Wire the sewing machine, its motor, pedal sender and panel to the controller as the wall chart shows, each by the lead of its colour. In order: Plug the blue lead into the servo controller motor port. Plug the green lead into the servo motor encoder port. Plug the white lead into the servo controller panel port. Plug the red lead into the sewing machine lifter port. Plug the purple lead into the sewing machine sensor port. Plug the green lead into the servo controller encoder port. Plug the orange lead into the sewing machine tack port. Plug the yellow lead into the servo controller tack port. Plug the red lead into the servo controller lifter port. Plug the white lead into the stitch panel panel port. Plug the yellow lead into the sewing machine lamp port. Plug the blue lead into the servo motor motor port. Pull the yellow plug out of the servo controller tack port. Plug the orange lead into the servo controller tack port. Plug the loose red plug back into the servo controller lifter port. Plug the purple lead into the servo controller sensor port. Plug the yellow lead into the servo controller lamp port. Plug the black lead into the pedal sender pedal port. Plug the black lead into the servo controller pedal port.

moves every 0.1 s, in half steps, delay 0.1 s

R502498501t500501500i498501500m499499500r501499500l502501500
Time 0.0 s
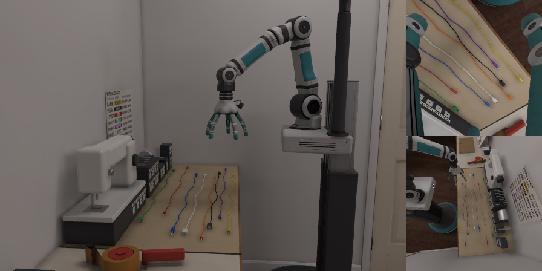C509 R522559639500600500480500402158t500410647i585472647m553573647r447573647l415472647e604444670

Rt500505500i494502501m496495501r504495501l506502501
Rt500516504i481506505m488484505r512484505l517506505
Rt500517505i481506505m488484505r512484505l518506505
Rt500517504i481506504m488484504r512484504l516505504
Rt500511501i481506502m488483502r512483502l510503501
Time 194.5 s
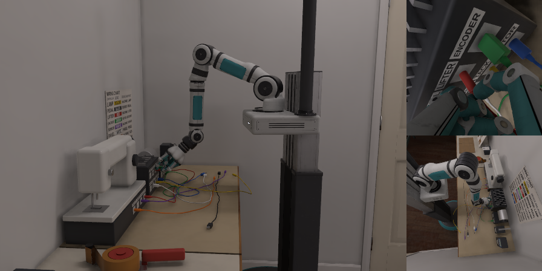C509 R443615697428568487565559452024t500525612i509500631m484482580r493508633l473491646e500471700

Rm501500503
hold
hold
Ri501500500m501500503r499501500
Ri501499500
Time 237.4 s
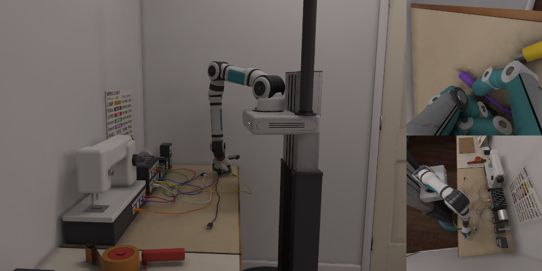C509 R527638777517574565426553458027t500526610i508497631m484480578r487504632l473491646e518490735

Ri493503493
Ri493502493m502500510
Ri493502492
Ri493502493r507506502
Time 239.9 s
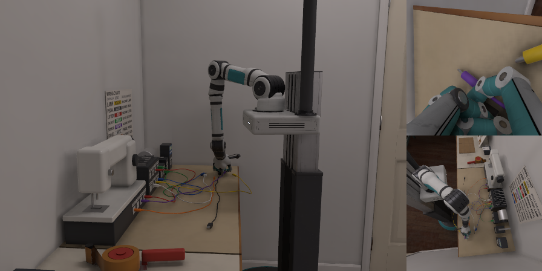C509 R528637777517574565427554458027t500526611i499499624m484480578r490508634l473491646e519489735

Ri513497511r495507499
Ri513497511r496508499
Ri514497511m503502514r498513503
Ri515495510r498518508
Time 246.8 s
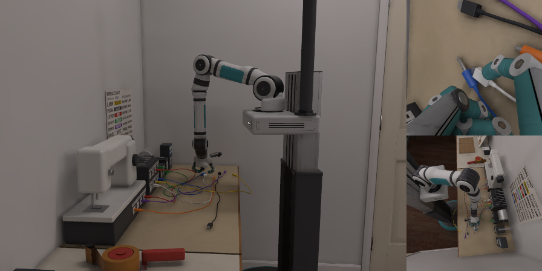C509 R499632758509574566434554448037t500526611i525492642m484480578r484522641l473491646e500484712

R501526498i491503495r506492495
R500516500i491503495m502500510r505492495
R501512498i491503494r505493494
R503512499i492503494m502500509r505493494l501503500
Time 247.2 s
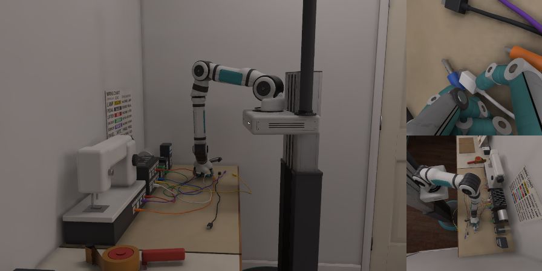C509 R498638758509574567434555448029t500526612i513496636m484480578r491512635l471488647e498491712

R503514499i492503494r505493494
Ri492503493r506494493
Rl507505498
R506502501l505505499
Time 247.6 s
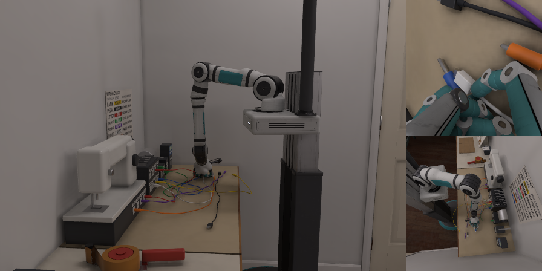C509 R498640757508573567434555449025t500525611i508497631m483480579r493507631l466487648e498492712

R506496501
R504488502
R503480499l505503498
R503474499
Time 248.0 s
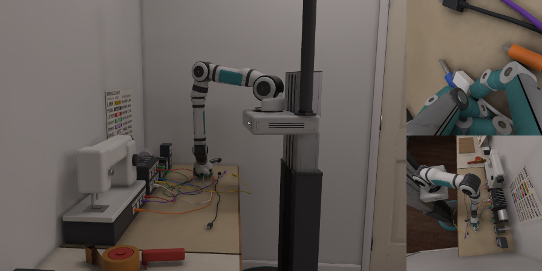C509 R498639758509574567434554448025t500525612i507497631m483479578r493507631l468490648e498491712

R503474499
R502482501
hold
hold
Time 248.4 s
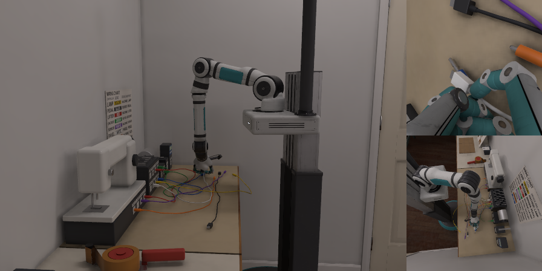C509 R498634757509574566434554448025t500525612i507497631m483480579r493507630l472491647e500486712

hold
R504480500500496500500m504503512
R505458502498492499500
R507438510498484499500
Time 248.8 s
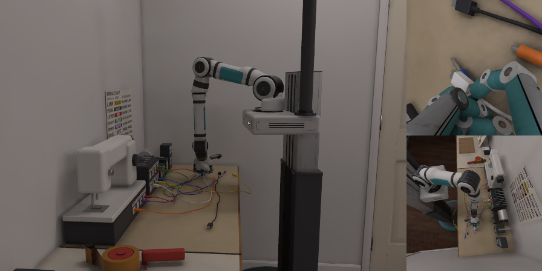C509 R499631758508574566435554447025t500525612i507497631m484480579r493507630l472491647e501482712

R509428515498474499500m503502514
R514424524499468497500
R515424531499464497500
R511430538499462497500
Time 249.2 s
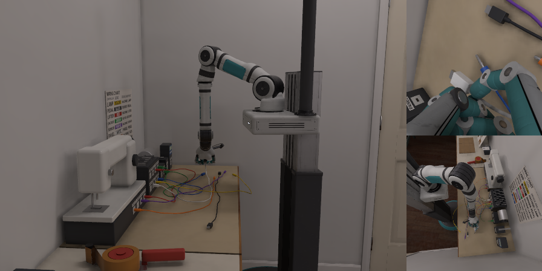C509 R500616762496575566448555434024t500525612i507497631m484480579r493507630l472491647e512466715

R506436544499462497500
R502446554498464499500
R499456561500464500500
R493472565501462498500
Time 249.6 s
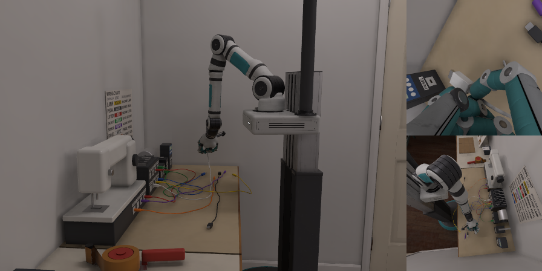C509 R501604772479576561468554422024t500525612i507497631m484480579r493507630l472491647e527455720

R486486566499462497500
R475498565499462497500
R470508561501462498500
R465518554501462498500
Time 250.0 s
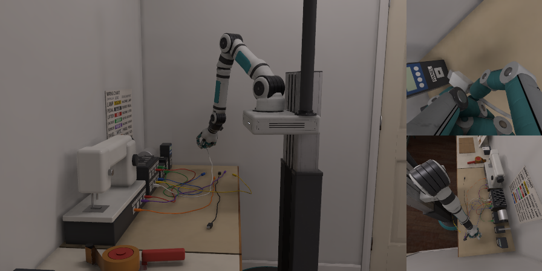C509 R496602786465577553493555417024t500525613i507497631m484480579r493507630l472491647e535457728

R460526550501462498500
R456530544501462498500
R456534539501462498500
R454538534501462498500
